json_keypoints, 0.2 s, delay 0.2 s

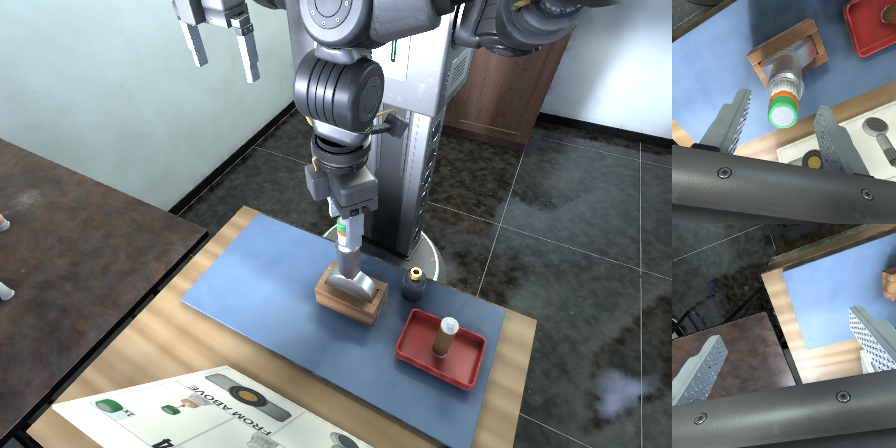R 370 -113 356, 0 0 -100, 0 100 0, 110. L 466 179 225, 0 0 -100, 57 82 0, 57. Camera 761 380 623, -54 -40 -74, -55 83 -4
{"right": {"points": [369.7, -113.1, 475.7, 369.6, -178.1, 355.7, 369.6, -48.1, 355.8]}, "left": {"points": [466.7, 179.2, 344.7, 488.6, 211.1, 224.6, 444.1, 147.6, 224.7]}}

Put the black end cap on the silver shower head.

{"right": {"points": [369.7, -112.9, 475.8, 369.7, -177.9, 355.7, 369.6, -47.9, 355.8]}, "left": {"points": [457.5, 189.7, 378.4, 479.6, 221.7, 258.4, 435.2, 158.1, 258.4]}}
